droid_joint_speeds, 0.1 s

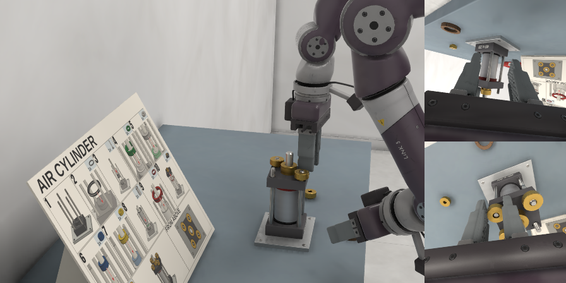R joints -21 43 30 81 0 26 23, 453 -38 141, -1 0 -100, 2 100 0, 24. L joints 4 52 64 95 -32 -80 -20, 350 90 80, 66 -48 -58, 59 81 0, 42. Torso joints 889. Base. Camera 173 1162 633, 34 -87 -35, -93 -37 1

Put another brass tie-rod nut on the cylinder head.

[0.01, -0.02, 0.01, 0.02, -0.01, -0.02, -0.30, 0.64, 0.00, 0.00, 0.00, 0.00, 0.00, 0.00, 0.00, 0.55, 0.000, 0.000, 0.000, 0.00]
